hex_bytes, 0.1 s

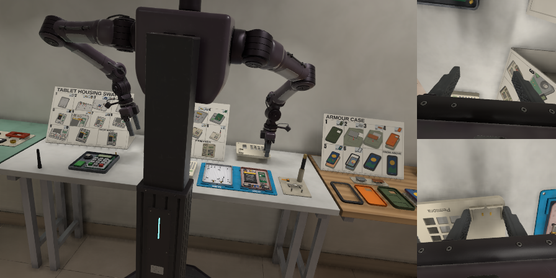R 357 565 1417, 0 100 0, -8 0 -100, 53. L -309 478 1335, 31 95 -2, 7 0 100, 88. Base. Camera 1400, 3 34 94, 100 -9 0

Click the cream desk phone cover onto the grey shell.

7FF81D7C08008008009A580080080080080080032A800800800
